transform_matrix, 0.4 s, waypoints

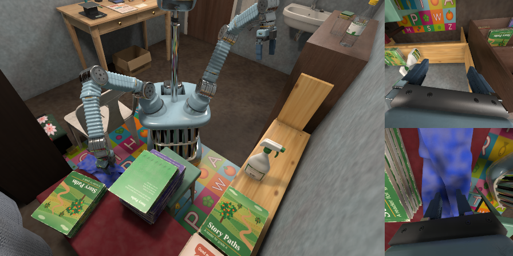R 499 -383 503, 0 1 -100, -93 36 0, 36. L 206 452 1010, 29 17 -94, -50 87 0, 94. Camera 1108 -85 1476, -66 14 -73, 13 99 7
right matrix: -0.363 -0.932 0.000 0.499 -0.932 0.363 0.015 -0.383 -0.014 0.005 -1.000 0.503; gripper: 0.036
left matrix: -0.815 -0.499 0.294 0.206 -0.469 0.867 0.171 0.452 -0.340 0.002 -0.940 1.010; gripper: 0.094

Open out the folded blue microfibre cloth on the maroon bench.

right matrix: -0.361 -0.933 0.003 0.499 -0.933 0.361 0.002 -0.383 -0.003 -0.002 -1.000 0.482
left matrix: -0.815 -0.499 0.294 0.206 -0.469 0.866 0.171 0.452 -0.340 0.002 -0.940 1.010
